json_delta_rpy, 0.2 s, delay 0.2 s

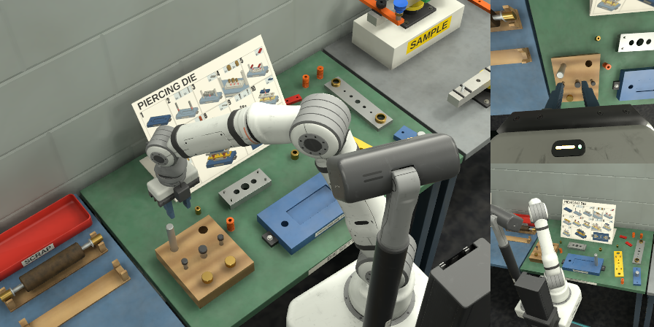R 455 298 196, 1 -1 -100, 9 -100 1, 36. Base. Camera -519 674 1556, 56 -33 -76, -55 -83 -5

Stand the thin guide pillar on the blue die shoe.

{"arm": {"position": {"x": 1.2, "y": 3.9, "z": -2.6}}}
